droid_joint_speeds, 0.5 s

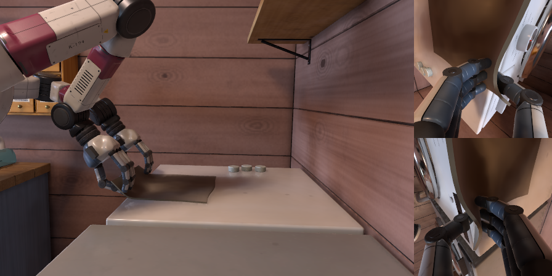R joints 135 10 46 135 -104 -79 164, 456 -176 35, 44 -45 -78, 55 -55 63, 2, tips 0 -20 143, 23 -3 145, 0 0 147, -23 -4 145. L joints 106 27 74 108 59 46 -123, 605 -31 33, 44 -45 -78, -62 48 -62, 4, tips 0 22 144, 23 3 145, 0 0 147, -23 0 145. Torso joints 154. Camera 47 -947 262, 66 74 -12, 75 -66 2

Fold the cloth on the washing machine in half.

[0.25, 0.59, 0.18, -0.09, 0.52, 0.22, -0.82, 1.00, 0.000, 0.007, -0.004, 0.000, -0.004, -0.002, 0.000, -0.004, -0.001, 0.000, -0.003, -0.002, 0.29, -0.29, 0.10, -0.46, 1.01, 0.51, -0.61, 1.00, 0.000, -0.009, -0.003, 0.000, 0.004, -0.001, 0.000, 0.003, -0.003, 0.000, 0.005, -0.002, 0.000]
